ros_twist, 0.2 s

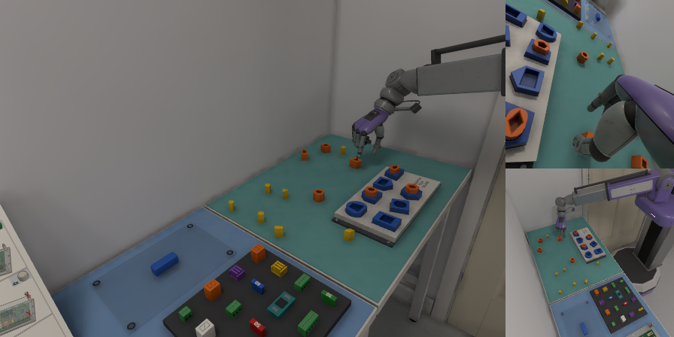R 672 -190 813, -1 1 -100, 42 91 0, 22, tips 15 19 122, 15 76 123, 6 35 84, -8 32 77, -18 32 70. Base. Camera 280 704 1272, 63 -62 -47, -72 -69 -6

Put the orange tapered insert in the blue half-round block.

twist: {linear: {x: 0.132, y: -0.058, z: -0.037}, angular: {x: 0.02, y: -0.02, z: 0.06}}
gripper: {position: 0.022}
thumb: {thumb_x: 0.000, thumb_y: 0.000, thumb_z: 0.000}
index: {index_x: 0.000, index_y: 0.000, index_z: 0.000}
middle: {middle_x: -0.001, middle_y: 0.002, middle_z: 0.006}
ring: {ring_x: 0.000, ring_y: 0.000, ring_z: 0.000}
little: {little_x: 0.000, little_y: 0.000, little_z: 0.000}
cmd_vel: {linear: {x: 0.000, y: 0.000}, angular: {z: 0.00}}
